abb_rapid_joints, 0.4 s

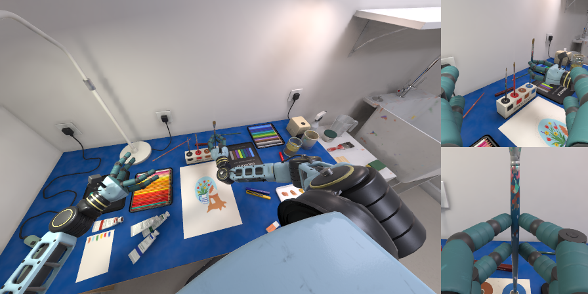R joints 24 44 -66 84 -61 -67 -149, 581 -327 164, 94 -34 4, -35 -94 3, 5, tips 19 -10 131, 19 11 131, -19 11 131, -19 -10 131. L joints 25 40 -46 94 142 -31 -8, 521 24 275, 38 -93 0, -93 -38 0, 112, tips 19 66 131, 19 -66 131, -19 -66 131, -19 66 131. Torso joints 762. Base. Head -34 49. Camera 118 -44 720, 54 -37 -75, -56 -83 0
T_ROB_R: MoveAbsJ [23.6,44.0,-65.9,84.4,-61.1,-67.0,-148.8], vmax, fine, tool0;
T_ROB_R: g_MoveTo 4.8;
T_ROB_R: Set_thumb [18.6,-9.7,131.4];
T_ROB_R: Set_index [18.6,11.3,131.3];
T_ROB_R: Set_middle [-18.6,11.2,131.0];
T_ROB_R: Set_ring [-18.6,-10.1,130.7];
T_ROB_L: MoveAbsJ [25.5,39.8,-46.4,94.4,141.7,-30.9,-7.6], vmax, fine, tool0;
T_ROB_L: g_MoveTo 111.7;
T_ROB_L: Set_thumb [18.6,66.0,131.1];
T_ROB_L: Set_index [18.6,-66.1,131.0];
T_ROB_L: Set_middle [-18.6,-66.1,131.1];
T_ROB_L: Set_ring [-18.6,66.1,131.1];
Set_torso [762.5];
Set_base [0.0,0.0,0.0];
Set_head [-34.3,48.8];

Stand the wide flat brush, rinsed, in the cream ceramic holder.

T_ROB_R: MoveAbsJ [23.7,43.5,-66.0,83.4,-61.6,-67.0,-148.1], vmax, fine, tool0;
T_ROB_R: g_MoveTo 0.0;
T_ROB_R: Set_thumb [18.6,-5.0,129.5];
T_ROB_R: Set_index [18.6,4.4,128.8];
T_ROB_R: Set_middle [-18.6,6.5,128.8];
T_ROB_R: Set_ring [-18.6,-5.7,129.1];
Set_base [0.1,0.0,0.0];
